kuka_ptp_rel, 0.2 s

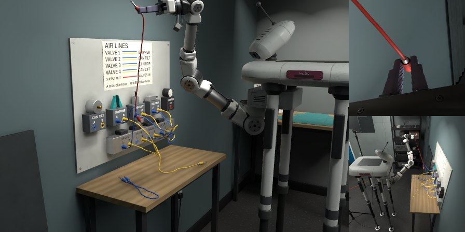R joints -28 120 -30 70 38 -93 28, 554 463 1640, 64 75 -14, -76 65 -1, 14. Torso joints 662. Base. Camera -270 1587 1491, 50 -84 -19, -86 -51 0

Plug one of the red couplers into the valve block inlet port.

PTP_REL {A1 -2.84, A2 -0.48, A3 1.19, A4 -0.86, A5 -3.61, A6 0.99, A7 -1.04}
GRIP(0.0)
